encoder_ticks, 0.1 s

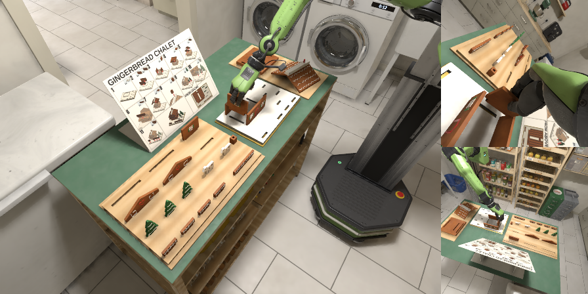R joints -54 118 81 -3 106, 521 -570 124, 7 -27 -96, 100 5 5, 2, tips 15 37 124, 24 53 126, 5 54 125, -10 43 55. Torso joints 750. Base. Camera 1173 -122 836, -48 -40 -78, -63 78 -1
1433,3387,2965,2017,3257,2,15,37,124,24,53,126,5,54,125,-10,43,55,750,0,0,2048

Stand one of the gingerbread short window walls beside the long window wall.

1435,3386,2965,2019,3256,0,18,59,115,20,40,121,5,46,121,-10,43,55,744,0,0,2048
